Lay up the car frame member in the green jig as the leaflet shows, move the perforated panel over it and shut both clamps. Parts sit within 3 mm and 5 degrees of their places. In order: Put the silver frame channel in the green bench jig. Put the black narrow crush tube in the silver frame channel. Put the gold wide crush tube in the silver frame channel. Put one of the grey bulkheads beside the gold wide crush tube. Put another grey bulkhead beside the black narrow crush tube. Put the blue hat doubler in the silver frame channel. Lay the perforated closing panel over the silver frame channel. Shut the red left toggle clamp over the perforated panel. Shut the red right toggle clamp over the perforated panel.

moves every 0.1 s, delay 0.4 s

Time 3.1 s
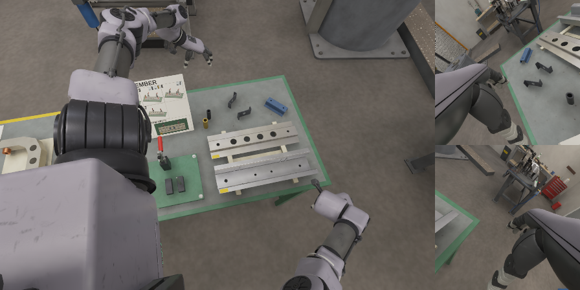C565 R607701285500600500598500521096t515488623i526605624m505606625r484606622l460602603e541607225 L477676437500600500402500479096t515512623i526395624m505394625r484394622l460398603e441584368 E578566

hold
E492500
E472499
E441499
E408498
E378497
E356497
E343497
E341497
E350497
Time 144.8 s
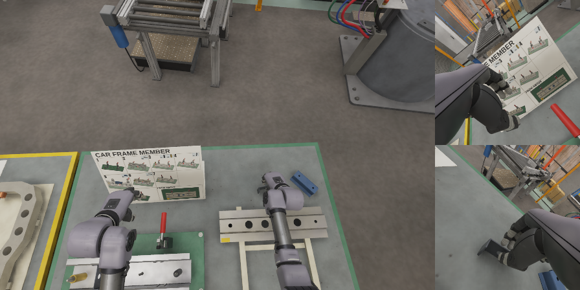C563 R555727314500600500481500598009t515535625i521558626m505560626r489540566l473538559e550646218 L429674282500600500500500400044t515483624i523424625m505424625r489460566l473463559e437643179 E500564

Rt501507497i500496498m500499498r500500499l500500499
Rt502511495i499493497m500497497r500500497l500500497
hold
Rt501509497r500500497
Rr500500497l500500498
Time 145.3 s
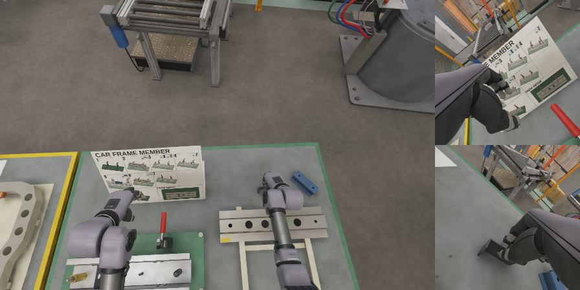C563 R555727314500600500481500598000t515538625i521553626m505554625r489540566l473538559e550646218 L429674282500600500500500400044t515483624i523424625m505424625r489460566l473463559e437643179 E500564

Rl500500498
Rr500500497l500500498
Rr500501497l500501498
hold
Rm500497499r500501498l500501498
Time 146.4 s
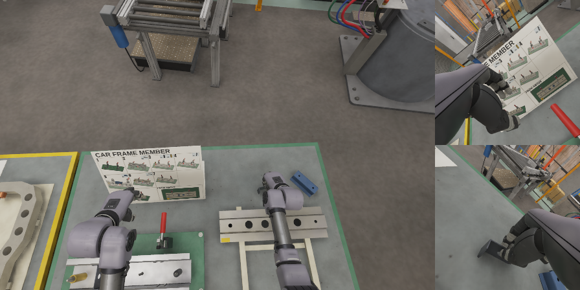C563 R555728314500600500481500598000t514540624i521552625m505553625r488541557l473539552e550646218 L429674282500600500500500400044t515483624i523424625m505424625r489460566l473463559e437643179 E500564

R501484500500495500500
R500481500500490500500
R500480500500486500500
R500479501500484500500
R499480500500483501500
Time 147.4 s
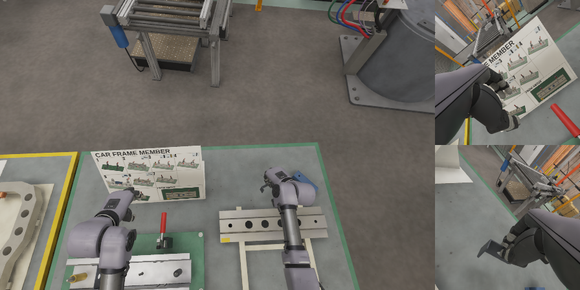C563 R555713314500600501455499589000t514540624i521552625m505554625r488542556l472540551e556647216 L429674282500600500500500400044t515483624i523424625m505424625r489460566l473463559e437643179 E500564

R496480501500483500500
R495481501500483500500
R494482500500483501500
R493482500500483501500
R493482500499482501500
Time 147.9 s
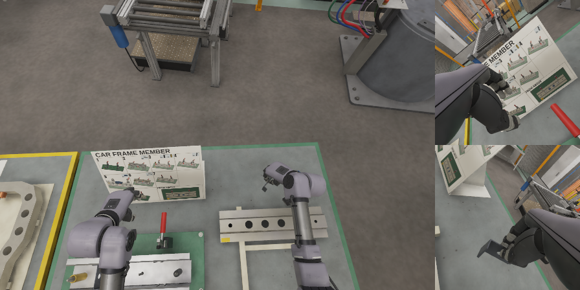C563 R553703314499600501430498571000t514540624i521552625m505554625r488542556l472540551e560646220 L429674282500600500500500400044t515483624i523424625m505424625r489460566l473463559e437643179 E500564

R493483501499483501500
R494482501500483501500
R493481501500483500500
R493481500500483500500
R492482501500483501500
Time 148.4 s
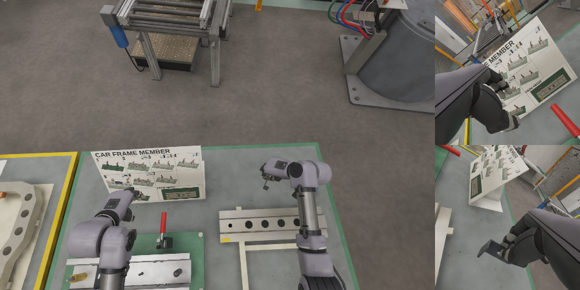C563 R549694314498600501411498546000t514540624i521552625m505554625r488542556l472540551e562645227 L428674282500600500500500400044t515483624i523424625m505424625r489460566l473463559e437643179 E500564

R493483501500484501500
R494484501499485500500
R494486500499488500500
R495489500500490500500
R496492500500492500500
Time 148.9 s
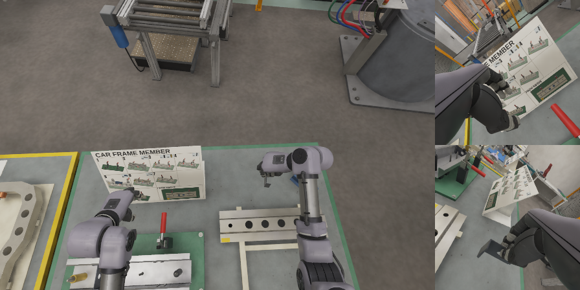C563 R545684314497600501401497517000t514540624i521552625m505554625r488542556l472540551e561642235 L429674282500600500500500400044t515483624i523424625m505424625r489460566l473463559e437643179 E500564

R497494500500494500500
Rt502510497r500501499
hold
hold
B499502500
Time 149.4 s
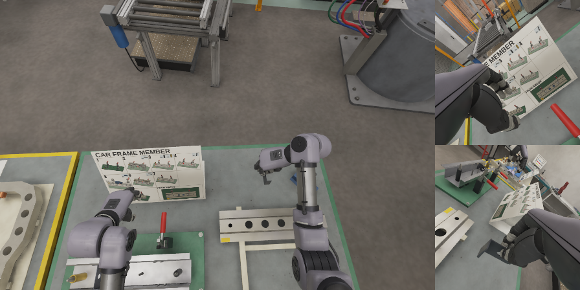C563 R543678314497600500400497497000t514540624i521552625m505554625r488542556l472540551e558640241 L429674282500600500500500400044t515483624i523424625m505424625r489460566l473463559e437643179 E500564

B495506500
B490512500
B484518500
B478525500
B473530500
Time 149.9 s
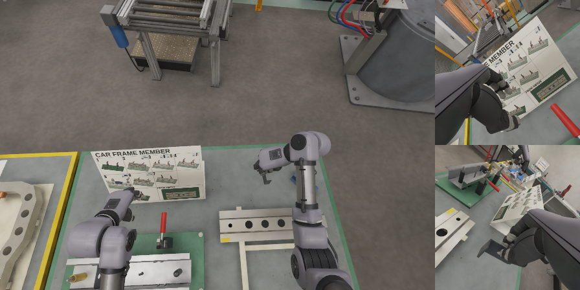C563 R542678314497600500400497496000t515540624i521552625m505554625r488543555l472540551e557640240 L428674281500600500500500400044t515483624i523424625m505424625r489460566l473463559e436643178 E500564

B469536500
B465541500
B461545500
B458548500
B455551500
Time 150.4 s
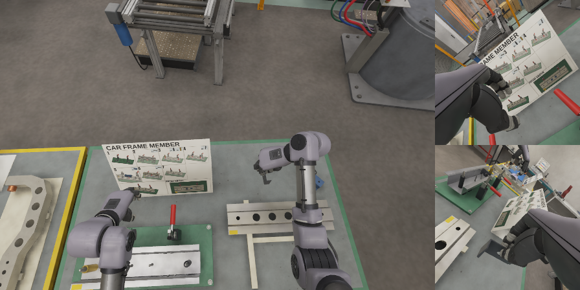C564 R539683306497600500400497496000t515540624i521552625m505554625r488543555l472540551e552645231 L425679274500600500500500400044t515483624i523424625m505424625r489460566l473463559e431648169 E500564

B454553500
B453554500
R501499501 B451556500
B451557500
B453555500
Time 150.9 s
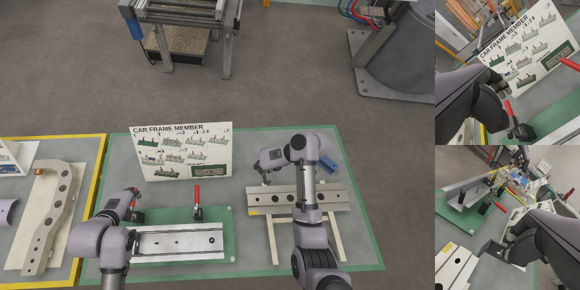C564 R538684307497600500400497496000t515540624i521552625m505554625r488543555l472540551e551647231 L424681274500600500500500400044t515483624i523424625m505424625r489460566l473463559e430649169 E500564

B454553500
B456551501
B459547501
B462543500
B466539500
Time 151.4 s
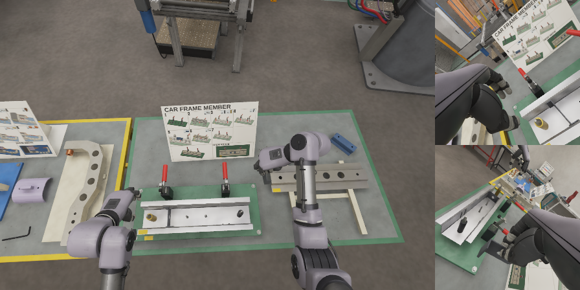C564 R536686304497600500400497497000t515540624i521552625m505554625r488543555l472540551e548648228 L421682273500600500499500400044t515483624i523424625m505424625r489460566l473463559e426651168 E500564

B470534500
B475529500
B480523500
B486517500
B492510500
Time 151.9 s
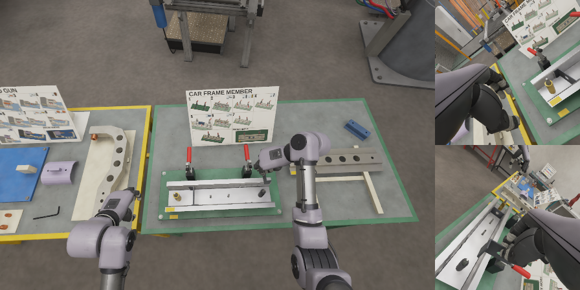C564 R538686308497600500400497495000t515540624i521552625m505554625r488543555l472540551e552649233 L424683275500600500500500400044t515483624i523424625m505424625r489460566l473463559e431651171 E500564

hold
hold
hold
hold
hold
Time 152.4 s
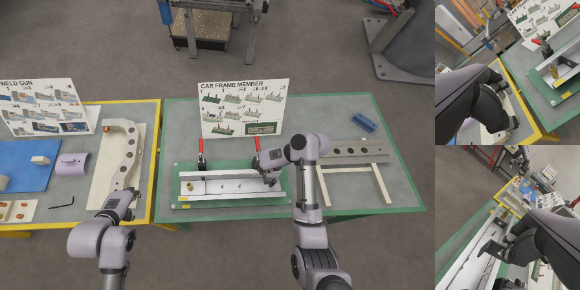C564 R543685309497600500400497496000t515540624i521552625m505554625r488543555l472540551e559648236 L429681276500600500500500400044t515483624i523424625m505424625r489460566l473463559e438650174 E500564

R500503500
R500506500
R500511500
R500514500
R500518499
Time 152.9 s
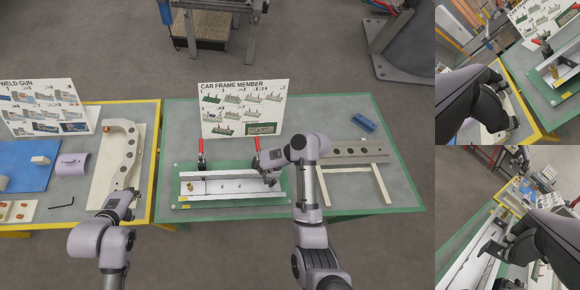C564 R546688317497600500400497495000t515540624i521552625m505554625r488543555l472540551e562650244 L432684284500600500501500400044t515483624i523424625m505424625r489460566l473463559e442653181 E500564

R499521499
R499523500
R500523500
R500521500
R500519499
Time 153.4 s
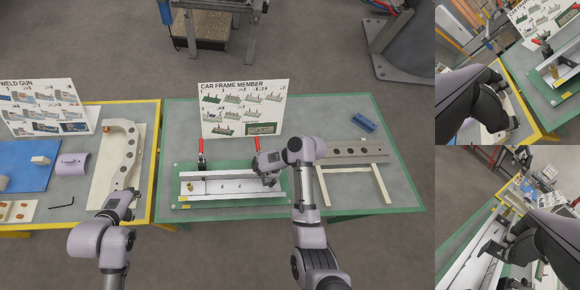C564 R546697317497600500400497495000t515540624i521552625m505554625r488543555l472540551e562651243 L432684284500600500501500400044t515483624i523424625m505424625r489460566l473463559e442653181 E500564

R499516499
R500514499
R500510500
R500507501
hold
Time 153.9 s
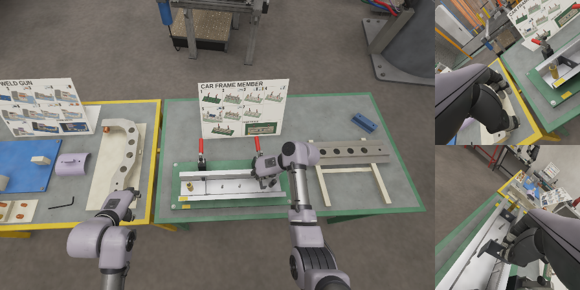C564 R546708317497600500400497495000t515540624i521552625m505554625r488543555l472540551e561651243 L432684284500600500501500400044t515483624i523424625m505424625r489460566l473463559e442653181 E500564

hold
hold
R501501499
R501502499501502501500
R501502499501503501500
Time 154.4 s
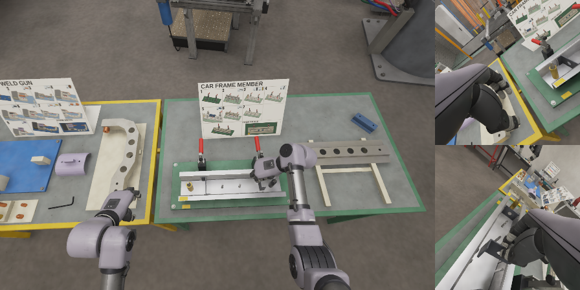C564 R546711317497600500400497495000t515540624i521552625m505554625r488543555l472540551e561650244 L432684284500600500501500400044t515483624i523424625m505424625r489460566l473463559e442653181 E500564

R501502500501503501500
R501503500501503501500
R501503499500503501500
R501503499500502501500
R501504500
R500505500
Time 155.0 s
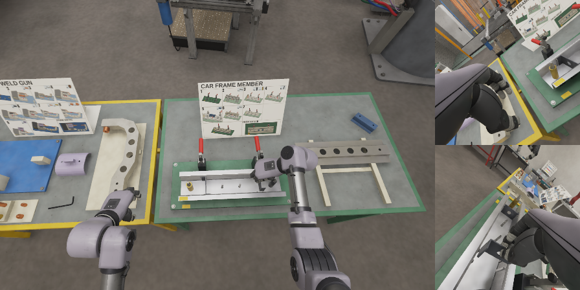C564 R543709309496600501400496499000t515540624i521552625m505554625r488543555l472540551e559648234 L429682277500600500500500400044t515483624i523424625m505424625r489460566l473463559e438650174 E500564

R500505501
R500505501
R500505500
R500505500
R500505500
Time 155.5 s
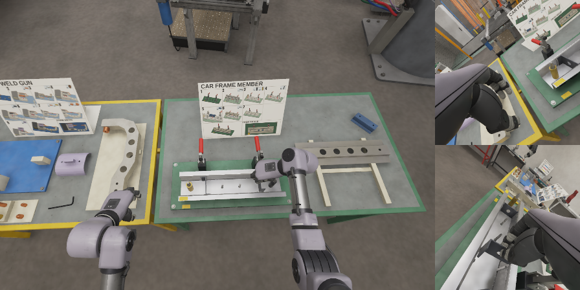C564 R546714316495600502400495501000t515540624i521552625m505554625r488543555l472540551e563651242 L432684284500600500501500400044t515483624i523424625m505424625r489460566l473463559e442653181 E500564

R500505501
R500505500
R500505500
R500505500
R500505500
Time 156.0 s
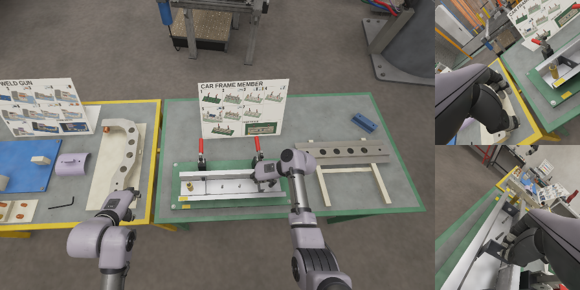C564 R546717317495600502400495501000t515540624i521552625m505554625r488543555l472540551e563651243 L432684284500600500501500400044t515483624i523424625m505424625r489460566l473463559e442653181 E500564

R500505500
R500505500
R500505500
R500505500
R500505500
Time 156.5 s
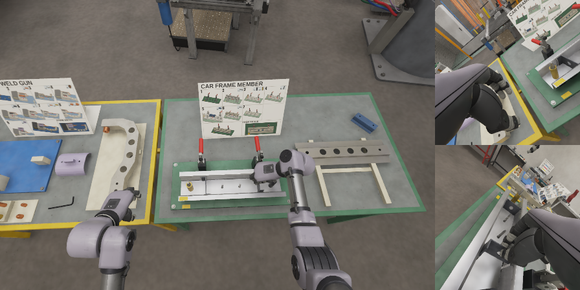C564 R546720317495600502400495501000t515540624i521552625m505554625r488543555l472540551e562651243 L432684284500600500501500400044t515483624i523424625m505424625r489460566l473463559e442653181 E500564

R500505500
R500505500
R500505500
R500505500
R500505500
